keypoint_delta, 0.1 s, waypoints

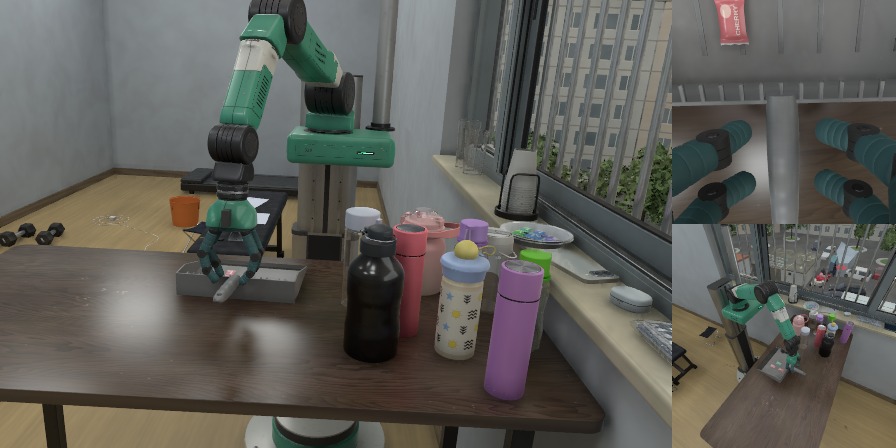R -184 400 979, -1 100 -9, 100 0 -7, 38, tips 19 -27 147, 18 27 147, -18 27 147, -18 -27 147. Camera 1267, 1 28 96, 100 -5 0

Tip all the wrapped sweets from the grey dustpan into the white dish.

R500516499518500501482500504t500511500i500491500m500491500r500509500
